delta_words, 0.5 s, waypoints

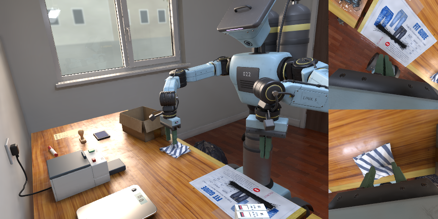R -5 460 977, 0 100 0, -52 0 86, 46. L 291 371 629, 0 100 0, -83 0 56, 3. Camera 510, -3 30 96, 100 9 0

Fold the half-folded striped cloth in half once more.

R right 44 up 11 away 18 tipaway 0 open 4 L away 1 cw 1 open 4
